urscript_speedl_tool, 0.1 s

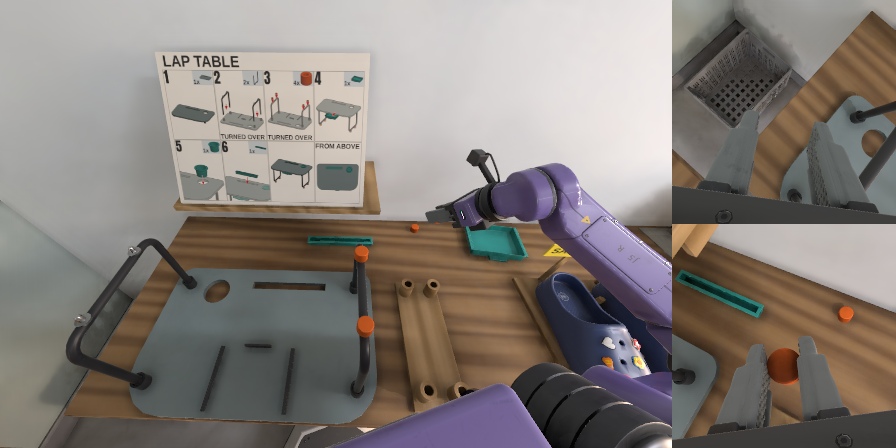R 236 396 402, -35 76 55, 83 -1 55, 25. L -518 298 156, -29 82 49, 86 0 51, 40. Base. Head -16 47. Camera 621, 0 73 68, 100 0 0

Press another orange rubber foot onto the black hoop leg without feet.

speedl(in_tool([0.124, -0.224, -0.028, 0.30, -0.01, -0.35]), a=5) # right
rq_move(255) # right
speedl(in_tool([0.000, 0.000, 0.000, 0.00, 0.00, 0.00]), a=5) # left
rq_move(146) # left
set_base([0.000, 0.000, 0.00])
set_head([0.00, 0.00])
